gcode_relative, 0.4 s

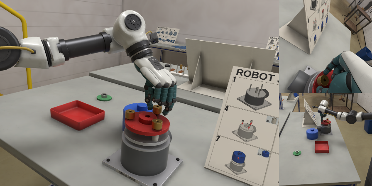R 565 -623 153, 1 2 -100, 3 -100 -1, 18, tips 15 24 124, 15 70 125, 6 44 74, -10 40 66, -21 39 59. Base. Camera 79 -900 387, 77 54 -33, 60 -80 8

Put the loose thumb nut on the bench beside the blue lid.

G91 G1 X-0.3 Y2.5 Z0.7 A0.0 B0.0 C0.0 S17.7
